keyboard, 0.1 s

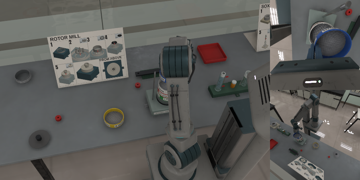R 202 1018 878, -1 100 0, -46 -1 89, 3. Base. Camera 1238, 0 78 62, 100 0 0

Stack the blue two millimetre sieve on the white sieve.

> d2 f3 s7 e1 x3
